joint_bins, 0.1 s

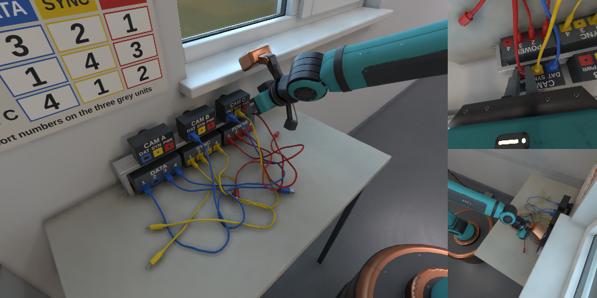R joints -34 -1 117 -31 22 40, 672 357 119, 68 23 -69, -31 95 0, 12. Camera 131 655 506, 70 -26 -66, -37 -93 -3

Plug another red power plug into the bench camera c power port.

128 130 126 129 128 126 0
